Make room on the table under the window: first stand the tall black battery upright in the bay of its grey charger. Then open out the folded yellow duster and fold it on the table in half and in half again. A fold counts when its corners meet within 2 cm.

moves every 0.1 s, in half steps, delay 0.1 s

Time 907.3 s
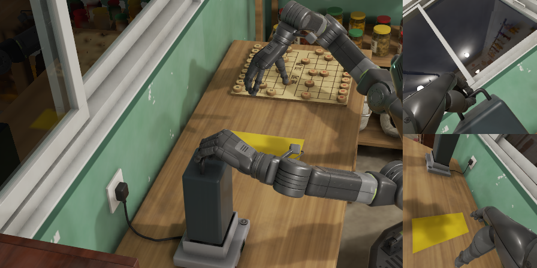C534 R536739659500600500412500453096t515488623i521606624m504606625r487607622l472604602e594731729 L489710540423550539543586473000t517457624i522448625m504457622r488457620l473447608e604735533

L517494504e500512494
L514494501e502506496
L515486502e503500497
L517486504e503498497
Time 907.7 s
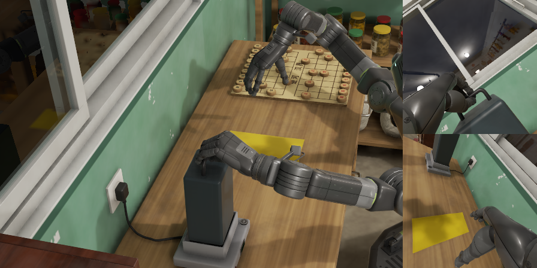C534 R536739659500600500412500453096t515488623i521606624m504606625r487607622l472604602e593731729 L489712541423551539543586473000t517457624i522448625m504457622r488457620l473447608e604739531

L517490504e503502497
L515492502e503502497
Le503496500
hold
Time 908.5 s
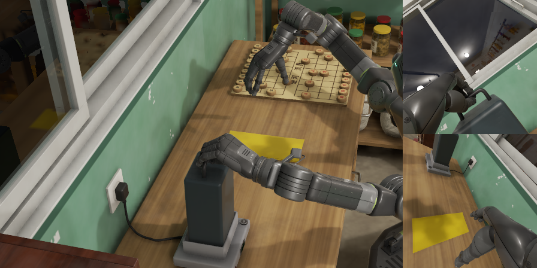C534 R536739659500600500412500453096t515488623i521606624m504606625r487607622l472604602e593731729 L489714541423550539543586473000t517457624i522448625m504457622r488457620l473447608e604743530

L510508499e503508495
L510506499e505506496
L513502502e502506496
L513498502e503502500
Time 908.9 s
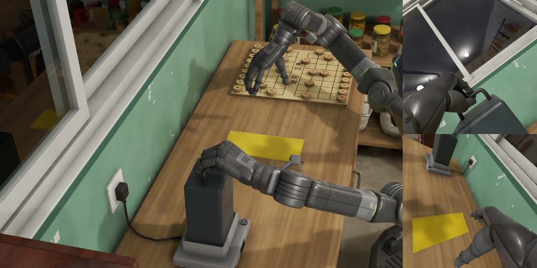C534 R536739659500600500412500453096t515488623i521606624m504606625r487607622l472604602e593731729 L488719541423550539543586473000t517457624i522448625m504457622r488457620l473447608e604747528

hold
L510494502
hold
hold
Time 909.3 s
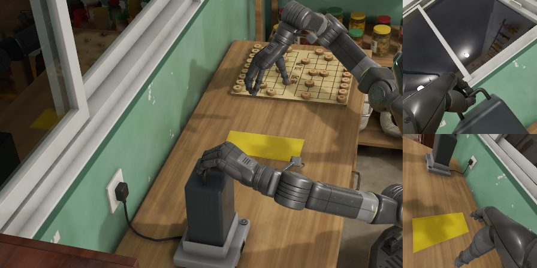C534 R536739659500600500412500453096t515488623i521606624m504606625r487607622l472604602e593731729 L489719541423550539542586473000t517456624i522448625m504457622r488456620l473447608e605747528

hold
L505500503t501481492i498510496m501502499r500501500
L507498502t500501500i500501500m500501500r500501500e501486502
L507498502i500499500m500499500r500499500l500499500e502488499
L511496498t500501500m500499500r500498500l500498500
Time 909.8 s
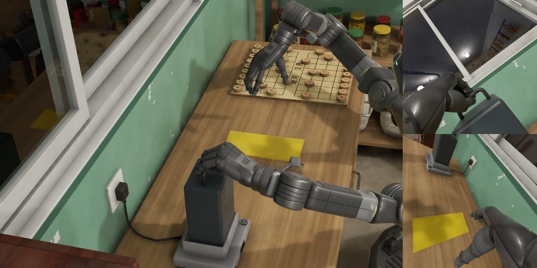C534 R536739660500600500412500453096t515488623i521606624m504606625r487607622l472604602e593731729 L488719541422550539542587473000t517459625i522446625m504456623r488456621l473447608e605746527

L522492492t500499499i500498499m500498499r500497500l500497500
L538482483t500500499i500497500m500498499r500497500l500496500
L557474477500498497500t500505498i500490500m500492498r499485501l499492501e528528441
L571468478500494494500t499510498i500485501m499477502r499479500l499489501
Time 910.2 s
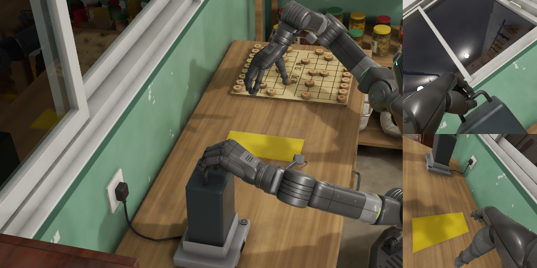C534 R536740660500600500412500453096t515488623i521606624m504606625r487607622l472604602e593731729 L493716540423550539542587473005t517467626i522444625m503451624r488452621l473443608e608750520

R506494500 L578478495497486487500t498513497i500483500m500477500r500478500l500484501
L574498518496478480500t499517499i499483500m501482501r501482500l499485501
R501498502 L570506534496476477500t499517500i499483500m501483500r501484501l500480500
L571504539497474476500t500517501i499482500m501483501r500482500l501483499
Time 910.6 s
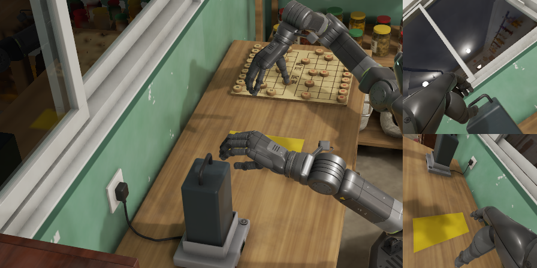C534 R537739660500600500412500453096t515488623i521606624m504606625r487607622l472604602e593731729 L508713539423558528553582477042t515482623i521423625m504427624r488426621l472425610e619751504

L571502539497474476500t500516501i500483500m500482501r500483500l501485497
L568508539497472476500i500490500r500488500l501493498
L561522539498476473500i500497500m500494500r500494500
R503496500 L554536543501478470500
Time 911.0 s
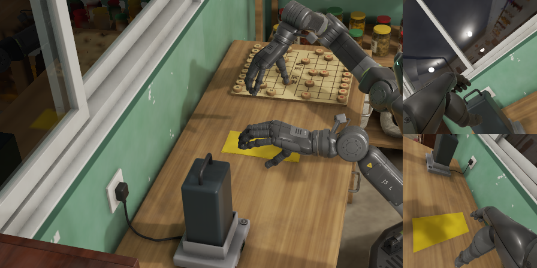C534 R537739660500600500412500453096t515488623i521606624m504606625r487607622l472604602e593731729 L522716547430571513569571487078t515499624i521405626m504407625r488407622l473408608e623746500

L549548547499480469500
L546552550499482469500l500499500
L545554548499482469500
L547554547501482467500l500499500
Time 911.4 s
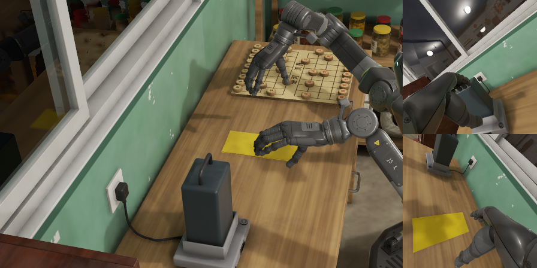C534 R536739660500600500412500453096t515488623i521606624m504606625r487607622l472604602e593731729 L532727556446584504584554498079t515500624i521406626m504406625r488406622l472407608e620743503

L545556548501482467500l500498499e478480530
L544554547499482469500
L541550544499484472500
L536544538499486474500e481482527
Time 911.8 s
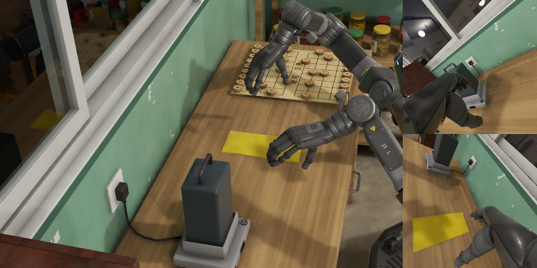C534 R537739660500600500412500453096t515488623i521606624m504606625r487607622l472604602e593731729 L541739565464593499593536509079t515500624i521406626m504406625r488406622l473407608e617741508

L528534529500490479500e493470517
L520522520501492486500e501466510
L512508511
hold
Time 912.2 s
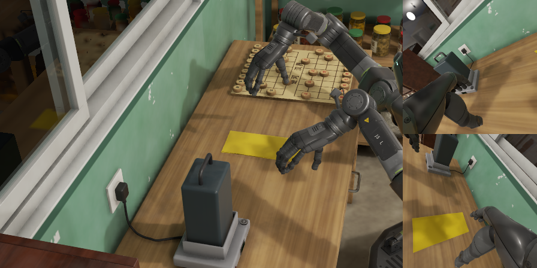C534 R537739660500600500412500453096t515488623i521606624m504606625r487607622l472604602e593731729 L547747571479598496596521517079t515500624i521406626m504406625r488406622l473407608e615735512

L503498500499500498500
hold
hold
R503498500 L502498499
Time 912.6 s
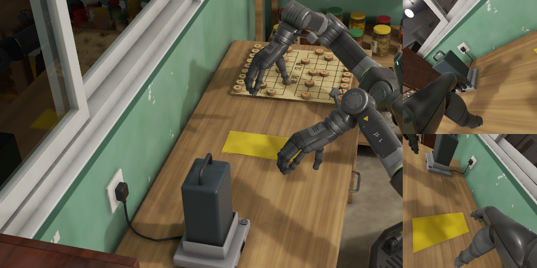C534 R536739660500600500412500453096t515488623i521606624m504606625r487607622l472604602e593731729 L547748572480598496596521517079t515500624i521406626m504406625r488406622l473407608e615735512

hold
R502500499e500490503 L502500499e507494499
Re502484506 Le513488499
Re504482507 L504496499e516484500
